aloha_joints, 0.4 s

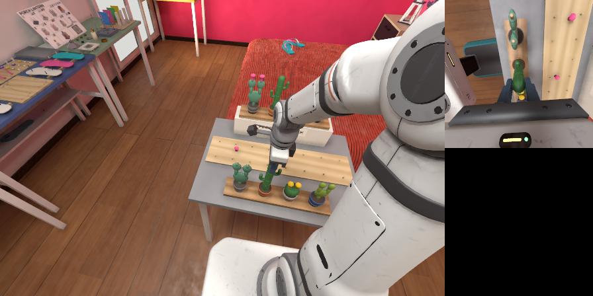R joints -10 5 135 0 40 102, 396 56 208, 0 0 -100, 100 -5 0, 26. Torso joints 505. Base. Camera -1 162 751, 63 10 -77, 16 -99 0
[-0.166, 0.091, 2.352, -0.005, 0.700, 1.789, 0.24, 0.505, 0.000, 0.000, 0.000]

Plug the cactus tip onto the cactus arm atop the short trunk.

[-0.166, 0.097, 2.359, -0.005, 0.688, 1.789, 0.16, 0.505, 0.000, 0.000, 0.000]
